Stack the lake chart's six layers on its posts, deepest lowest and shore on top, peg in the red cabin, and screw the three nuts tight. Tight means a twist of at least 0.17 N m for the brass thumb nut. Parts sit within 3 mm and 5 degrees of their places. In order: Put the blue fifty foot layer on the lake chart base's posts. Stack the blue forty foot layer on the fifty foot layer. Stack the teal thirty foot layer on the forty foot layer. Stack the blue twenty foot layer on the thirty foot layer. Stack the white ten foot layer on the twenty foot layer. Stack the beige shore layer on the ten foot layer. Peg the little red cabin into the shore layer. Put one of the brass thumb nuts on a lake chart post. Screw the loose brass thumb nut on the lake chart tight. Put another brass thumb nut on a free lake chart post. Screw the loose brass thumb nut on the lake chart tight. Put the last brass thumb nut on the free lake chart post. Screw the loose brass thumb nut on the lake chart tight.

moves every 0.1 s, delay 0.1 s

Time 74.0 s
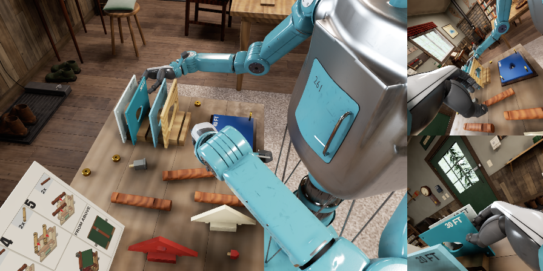C546 R447663465471522407404497529008t515535624i521558625m504558625e547636477 L500631359495598518531519407043t515482624i521424625m504424625e556599275

R499500500500496499500t500505500i500495500m500495500
R499500500500495499500t500500499i500495500
R499500500500496499500t501508497i500495498m500497498
Rt502523491i499487494m501493496
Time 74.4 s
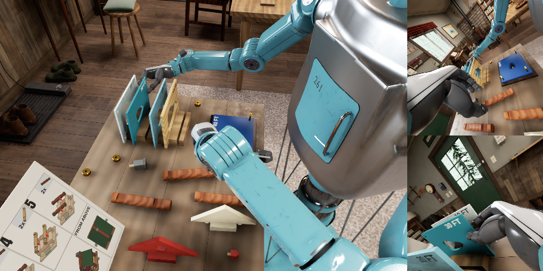C546 R447663465478522405403498523003t515536624i521554626m504555626e543633479 L500631359495598518531519407043t515482624i521424625m504424625e556599275

R500500500500499500500t505536482i498480489m501489494
Rt505538479i498477487m501488493
Rm500487493
Rt507536480
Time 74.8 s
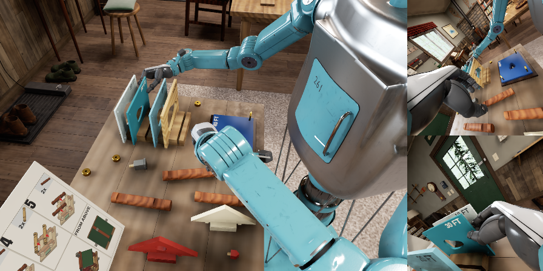C546 R447663465478522405402498522000t515540624i521554625m505555625e543633479 L500631359495598518531519407043t515482624i521424625m504424625e556599275

Ri498476487
hold
hold
hold
Rt506536480
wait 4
R500485501509500498500
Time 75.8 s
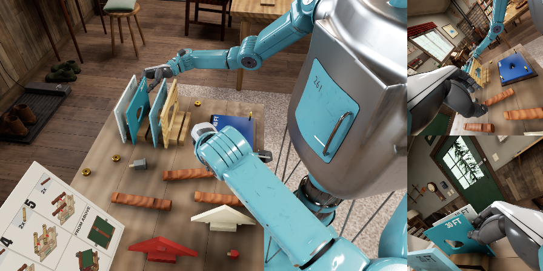C546 R447663465478522405402498522000t515540624i521554625m502554625e543633479 L500631359495598518531519407043t515482624i521424625m504424625e556599275

R500469500519500497500
R500457498527500496500 L501499500
R500452496532499495500
R500452494534499495500
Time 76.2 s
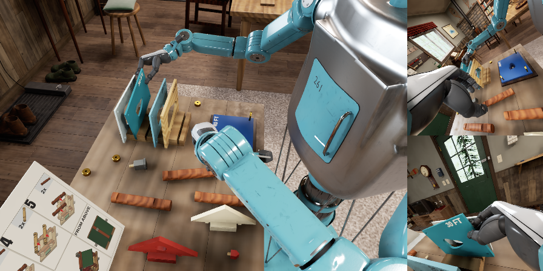C546 R447648465481557420402497520000t515540624i521554625m502554625e551628492 L501631359495598518531519407043t515482624i521424625m504424625e556599275

R500455493534500495500
R499450495529500496500
R499442498523500497500
R499433499513500498500
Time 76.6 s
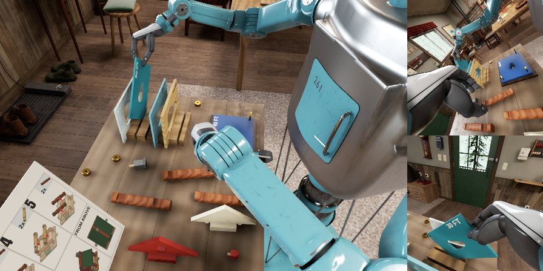C546 R446627464486587452402494518000t516539624i521554625m502554625e543612502 L500631359495598518531519407043t515482624i521424625m504424625e556599275

R499426500
R500423500
R501425500
R513448499493504491500
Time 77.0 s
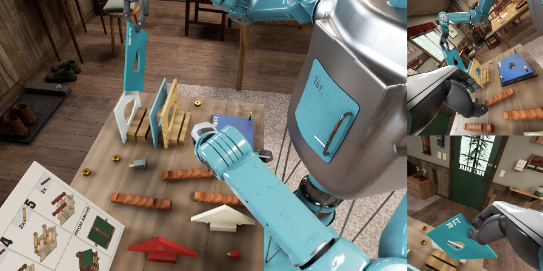C546 R446595464487589456402494518000t516539624i521554625m502554624e532598501 L500631359495598518531519407043t515482624i521424625m504424625e556599275

R528477496484511479500
R538503495479515471500
R543519495476516467500e517502514
R547529494476516466500e533501526
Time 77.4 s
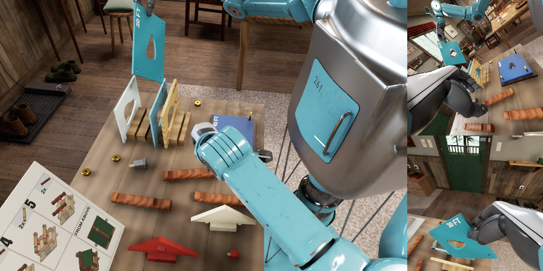C546 R462593461507573432413538532000t516539624i521554625m502553624e533596503 L500631358495598518531519407043t515482624i521424625m504424625e556599275

R549534494476516467500e543501530
R546535494479514471500e546498528
R539532493483511477500e541500521
R535531493486509481500e534512511
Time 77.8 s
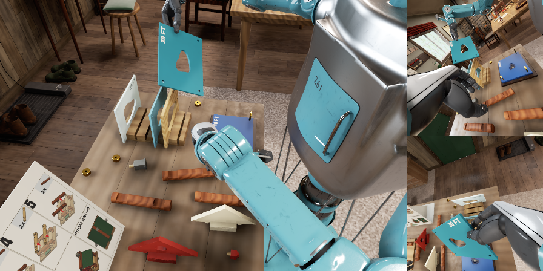C546 R482606457515544412445578530000t516539624i521554625m502553624e551596514 L501631359495598518531519407043t515482624i521424625m504424625e556599275

R538535492486509481500e534531501
R546541492484510478500
R551547493483511477500
R550550492485510478500
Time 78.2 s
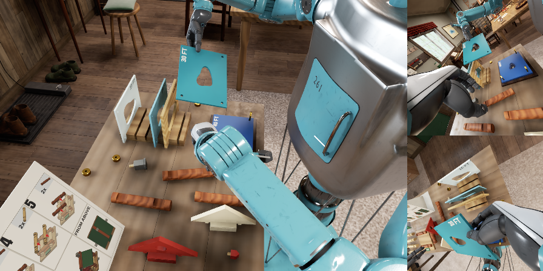C546 R500622453510518402475596515000t517539624i521554625m502553624e570613511 L500631359495598518531519407043t515482624i521424625m504424625e556599275

R546551491488508482500
R541552492491506488500
R535551493494504492500
R527548494496502494500
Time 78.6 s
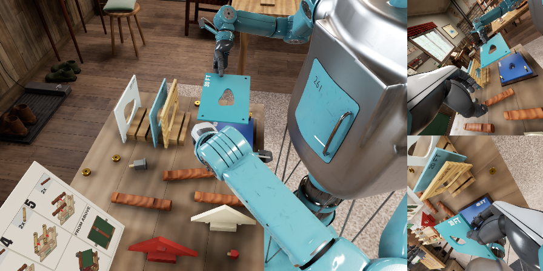C546 R518643450502503400496600502000t517539624i521554625m502553624e591625503 L501631359495598518531519407043t515482624i521424625m504424625e556599275

R519544496497501496500
R510537498
R504526499500500499500
R501512500
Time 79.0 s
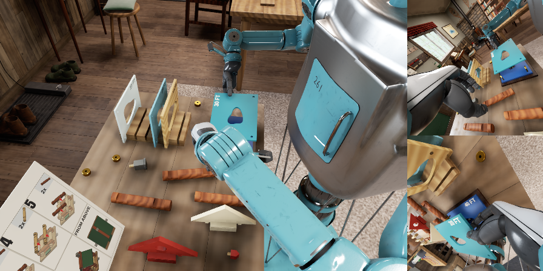C546 R523659449501499400500600499000t517539624i521554625m502553624e596628498 L500631359495598518531519407043t515482624i521424625m504424625e556599275

R500503500
R500500500
hold
hold
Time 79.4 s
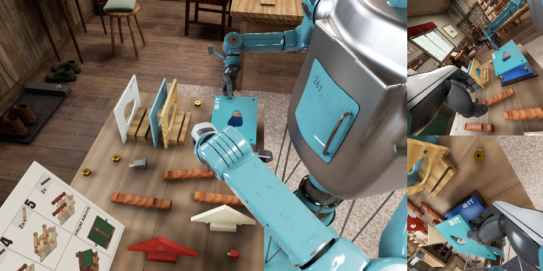C546 R523660449501500400500600500000t517539624i521554625m502553624e596628498 L500631359495598518531519407043t515482624i521424625m504424625e556599275

hold
hold
R500506500499501503500
R500512500498501506500
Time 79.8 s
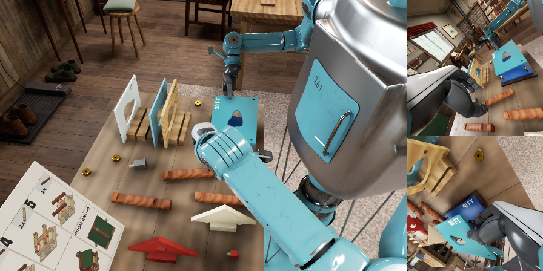C546 R523661449500500400498600500000t517539624i521554625m502553624e597629497 L500631359495598518531519407043t515482624i521424625m504424625e556599275

R500514500498500507500
R499513500498500506500
R499508500499501504500
hold
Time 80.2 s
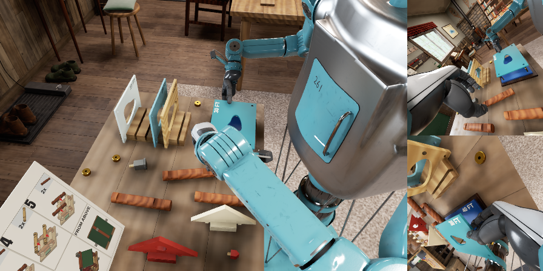C546 R523666449500497400489599497000t517539624i521554625m502553624e599631494 L500631359495598518531519407043t515482624i521424625m504424625e556599275

R501500500500500500500
hold
hold
hold
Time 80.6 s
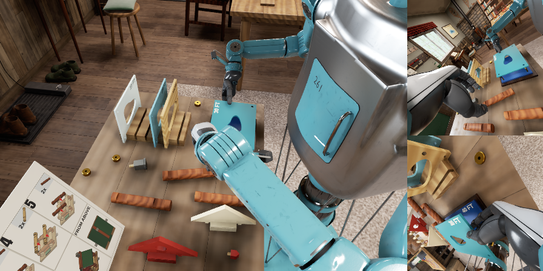C546 R523666449500498400489599498000t517539624i521554625m502553624e599631494 L500631359495598518531519407043t515482624i521424625m504424625e556599275

hold
R500503499
R500507499500499500500
R500509500
R500508500
R500505500
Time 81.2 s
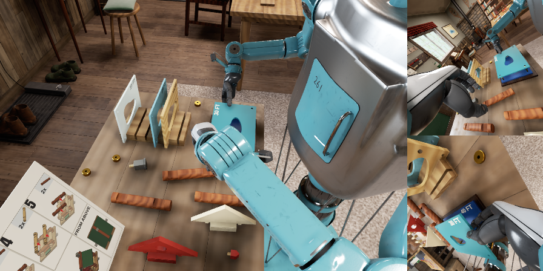C546 R523669449501498400490599498000t517539624i521554625m502553624e598632493 L500631359495598518531519407043t515482624i521424625m504424625e556599275

hold
hold
R500500500
hold
hold
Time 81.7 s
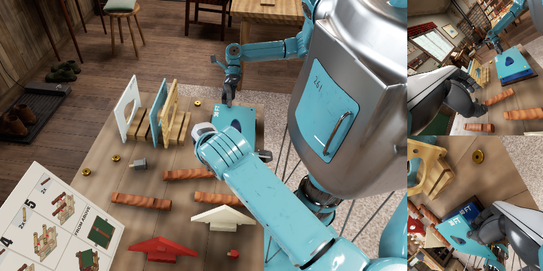C546 R523670449501498400489599498000t517539624i521554625m502553624e598632493 L500631359495598518531519407043t515482624i521424625m504424625e556599275

hold
R500503500
R500507500
R500508500501500500500
R500506500503501500500
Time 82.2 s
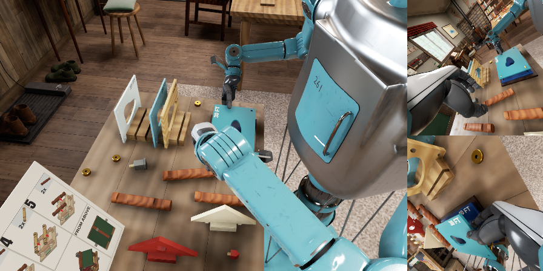C546 R523672449501498400489599498000t517539624i521554625m502552624e597632493 L500631359495598518531519407043t515482624i521424625m504424625e556599275

R500503500508501500500
R501500499512501500500
R501500499514501500500
R501500499515502500500
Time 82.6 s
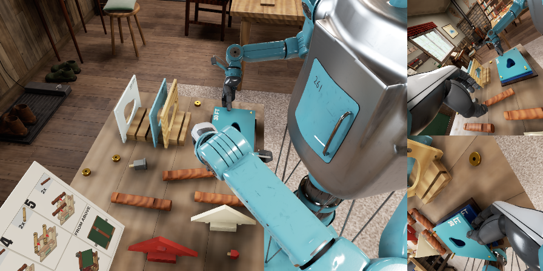C546 R523674449499514401490598514000t517539624i521554625m502552624e599630495 L500631359495598518531519407043t515482624i521424625m504424625e556599275

R500500498515502500500e503497503
R500500498515501500500
R501500498515501500500
R501501498515502500500
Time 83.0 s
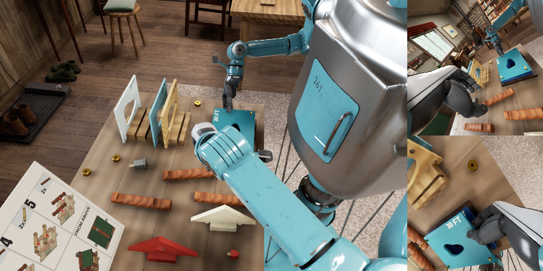C546 R523674449497534406490594534000t517540624i521555625m502553624e600629497 L500631359495598518531519407043t515482624i521424625m504424625e556599275

R501501498514502500500
R501501498513501500500
R500500498508501500500
hold
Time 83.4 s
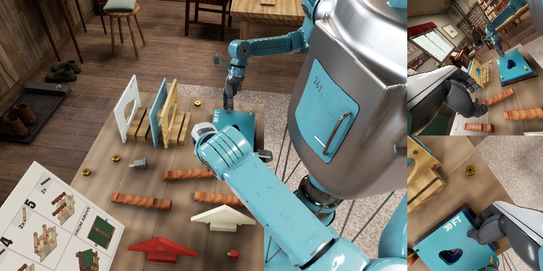C546 R523675448495551414491585551000t517541623i521556626m502554625e599628497 L500631359495598518531519407043t515482624i521424625m504424625e556599275

hold
R500501500501500500500t504527487i498480491m502490495
R500501502t501509497i499493498m501496499
R501500508t500499500i499500500m500501500
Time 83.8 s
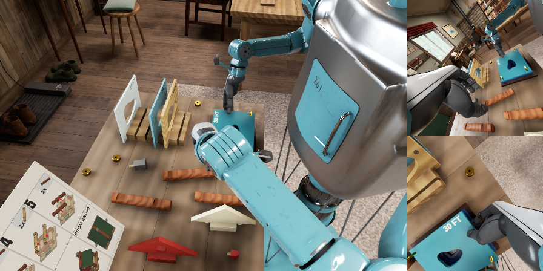C546 R524675448495552415491585552000t519541623i526556626m502555625e599628497 L500631359495598518531519407043t515482624i521424625m504424625e556599275

R501499515t498499500i496501500
R502496521t498499499i499501499m500502499
R502491523500500501500t499499499i499502499m500502499
R494486525500498507500t499496500i499503499m500505500
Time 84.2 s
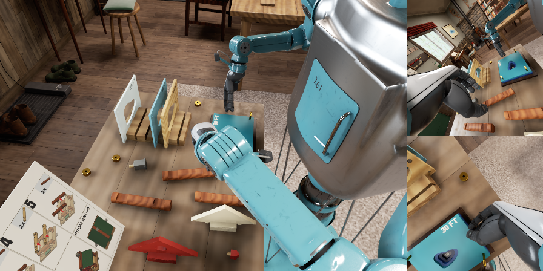C546 R524673457494552415489584552005t517538623i522559626m502557625e601625500 L500631359495598518531519407043t515482624i521424625m504424625e556599275

R482482526500496515500t499495501m501504500
R471483521500494522500
R463486516500494527500t499497501m502501500
R459487513500493530500
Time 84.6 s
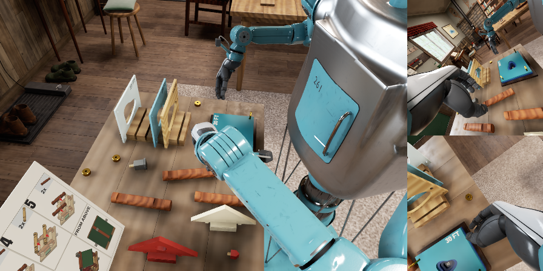C546 R513666466486549414462577551011t516534624i521561625m503561625e603624500 L500631359495598518531519407043t515482624i521424625m504424625e556600275

R458487512500493530500t499499500
R457489511500493530500
R457492510500493531500
R457496507500494531500
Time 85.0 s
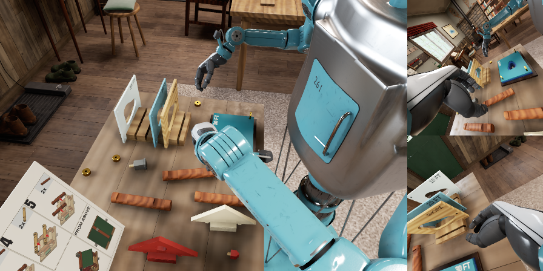C546 R494661471476541412426551544012t516533624i521561625m504561625e597630496 L500631359495598518531519407043t515482624i521424625m504424625e556599275

R456499503500494531500
R456503501500493530500
R457506499500493529500
R463506498500495525500
